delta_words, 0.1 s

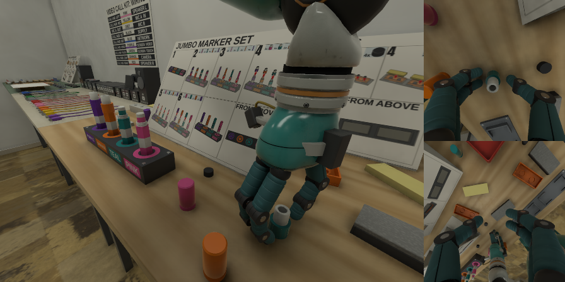R 313 -37 167, 1 100 0, 2 0 -100, 39, tips 0 -29 145, 12 28 146, -12 28 146. L 89 184 164, -1 100 0, 91 0 41, 41, tips 0 30 145, 12 -28 146, -12 -28 147. Base. Head 40 25. Camera 205, 0 42 91, 100 0 0

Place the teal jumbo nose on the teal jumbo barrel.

R right 0 open 1t500500500i500500500m500500500 L right 0 close 4t500496500i500504500m500504500 B500500500 E499500
